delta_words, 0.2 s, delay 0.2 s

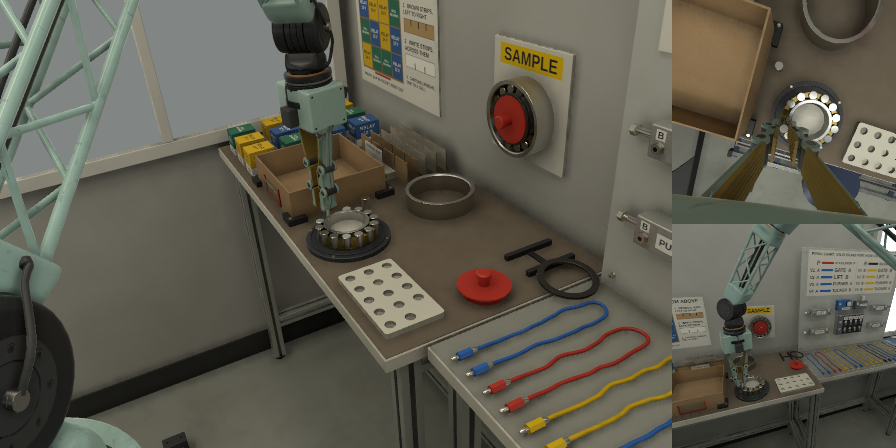R -86 560 1092, 0 100 0, 56 0 -83, 16. Camera 646, -5 50 87, 99 11 0

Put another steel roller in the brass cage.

R left 1 down 18 tipaway 0 close 8
